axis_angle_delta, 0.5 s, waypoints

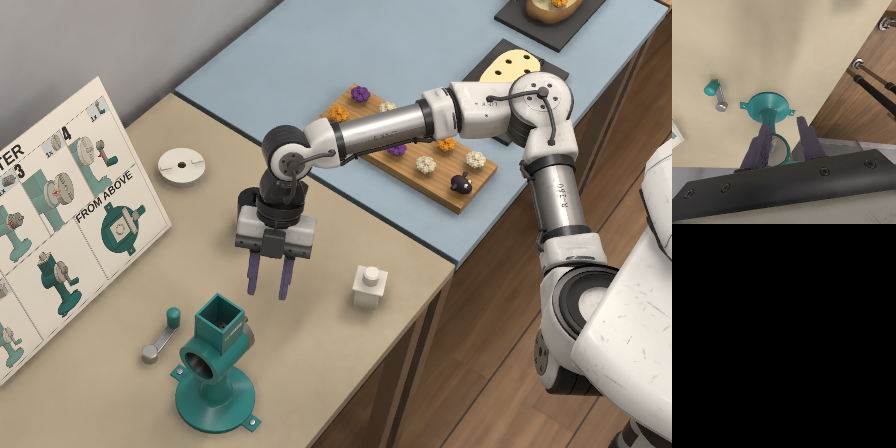R 687 57 167, -17 35 -92, -90 -45 0, 36. Base. Camera 182 907 1532, 28 -57 -77, -83 -55 11

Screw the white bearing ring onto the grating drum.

position: 0.5 -2.6 0.5; rotation: -0.09 -0.07 0.99 22.4; gripper: 5.2
base: 0.0 0.0 0.0
